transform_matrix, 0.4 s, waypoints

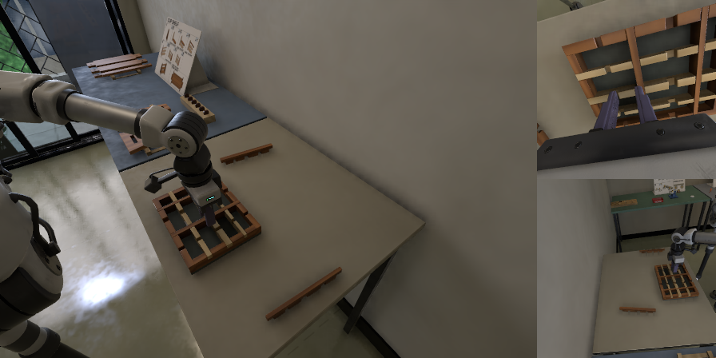R 521 123 69, 0 0 -100, 5 100 0, 27. Base. Camera 391 -282 542, 46 59 -67, 78 -62 -1
matrix: -0.999 0.051 0.000 0.521 0.051 0.999 0.000 0.123 0.000 0.000 -1.000 0.069; gripper: 0.027
base: 0.000 0.000 0.000

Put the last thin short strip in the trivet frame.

matrix: -0.997 0.083 0.005 0.572 0.083 0.997 0.002 -0.022 -0.005 0.003 -1.000 0.077; gripper: 0.029
